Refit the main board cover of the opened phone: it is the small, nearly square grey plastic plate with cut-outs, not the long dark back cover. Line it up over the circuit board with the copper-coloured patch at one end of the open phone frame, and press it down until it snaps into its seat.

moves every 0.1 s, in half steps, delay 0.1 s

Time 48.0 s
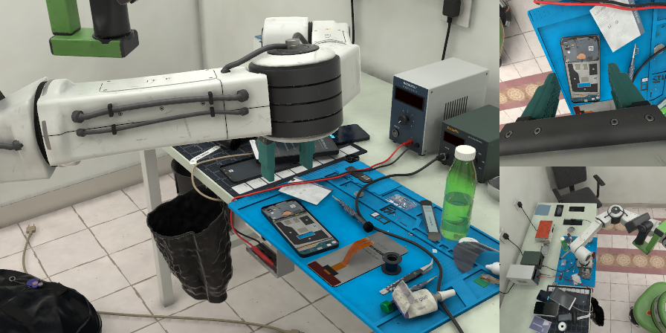C529 R511636493500600500587500550064e510565412

R505524486500504500460
R505524486500502500460
R505526488500502500467
R505526488500504500500
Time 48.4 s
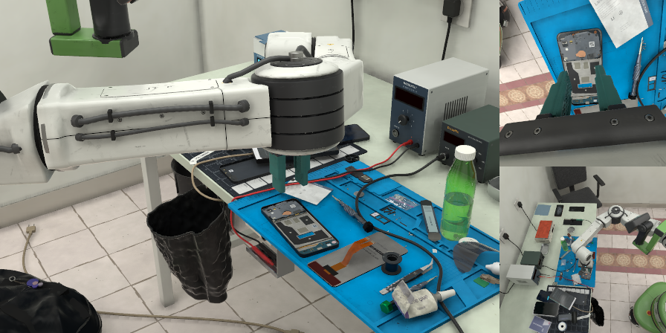C529 R512641490500600500588500548031e510567409

R503526489e501522487
R503526489500504500500
R502526491
R502524493501502498500
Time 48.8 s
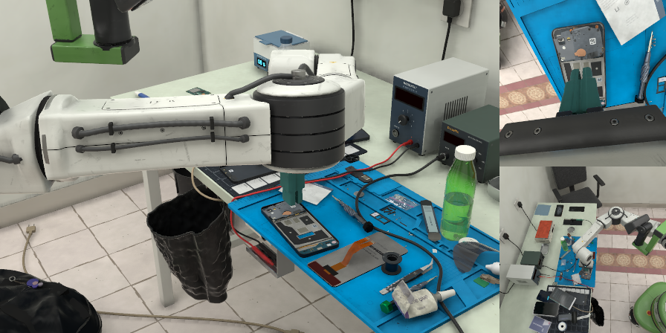C529 R513647487500600499589500545004e510572407

R501526496500502500500
R501522496500502500500
R501520498500502500500
R501518498
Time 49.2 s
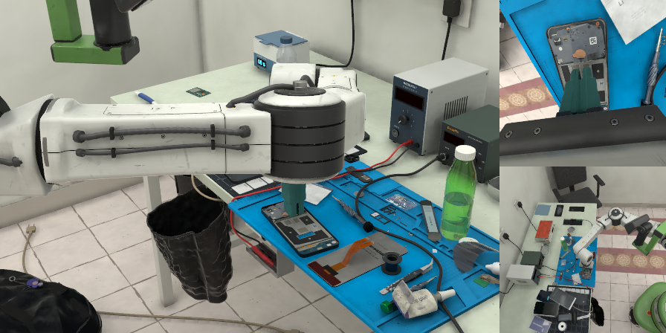C529 R513653486500600500590500544004e510575406

R500514500
R500510500
R500506500
hold
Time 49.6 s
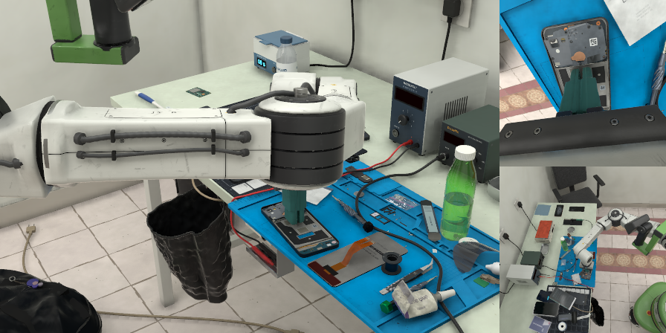C529 R513656486500600500590500543004e510576406

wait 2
R498498501
R499498502
hold
R499498502
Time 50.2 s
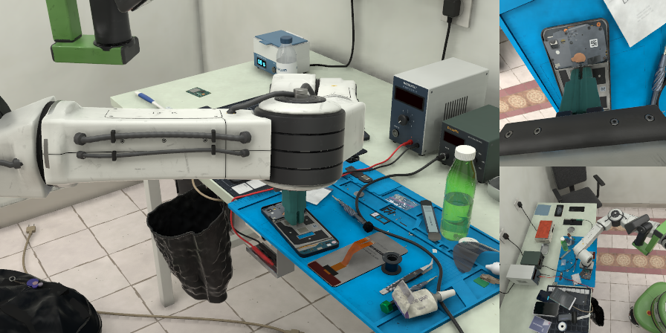C529 R513656486500600500590500543004e510577407

R497500503
R497500505
hold
R499498502
